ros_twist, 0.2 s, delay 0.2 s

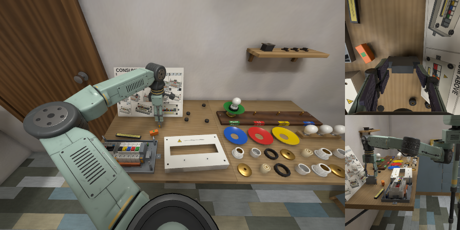R 732 73 74, -1 0 -100, 100 -6 -1, 58. Base. Head 0 42. Camera 240 0 515, 74 0 -67, 0 -100 0

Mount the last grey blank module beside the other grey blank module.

twist: {linear: {x: 0.000, y: 0.000, z: 0.000}, angular: {x: 0.00, y: 0.00, z: 0.00}}
gripper: {position: 0.058}
cmd_vel: {linear: {x: 0.000, y: 0.000}, angular: {z: 0.00}}
head: {pan: 0.00, tilt: 0.00}
